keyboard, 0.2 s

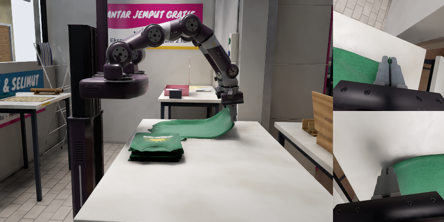R 314 296 1421, 13 99 3, -99 13 6, 3. L 340 283 1753, 19 85 50, 97 -24 4, 6. Base. Camera 400, 0 18 98, 100 -1 0

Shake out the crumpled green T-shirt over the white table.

R> d2 f4 s1 x2 L> d3 f5 s1 x3
